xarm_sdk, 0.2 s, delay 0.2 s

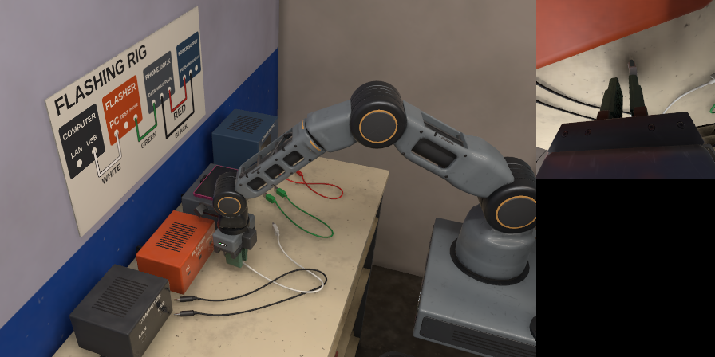R 586 123 34, -1 -8 -100, -11 -99 8, 13. Base. Camera 207 938 871, 29 -77 -57, -94 -35 0
arm.set_servo_cartesian([586.2, 123.2, 33.6, 175.7, -0.2, -6.5])
arm.set_gripper_position(121)
base.move(0.0, 0.0, 0.0)

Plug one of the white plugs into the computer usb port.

arm.set_servo_cartesian([583.9, 107.7, 34.2, 190.4, 0.1, -6.5])
arm.set_gripper_position(152)
